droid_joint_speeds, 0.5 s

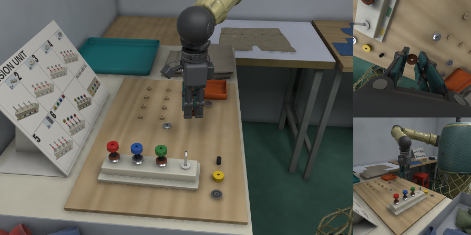R joints 101 13 74 99 -81 -76 -129, 668 152 923, 0 0 -100, 54 -84 0, 25. Torso joints 630. Base. Camera 374 843 1426, 36 -73 -58, -90 -44 0

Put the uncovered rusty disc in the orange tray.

[-0.01, 0.37, -0.10, 0.10, -0.06, 0.04, -0.10, 0.83, -0.002, 0.000, 0.000, 0.000]
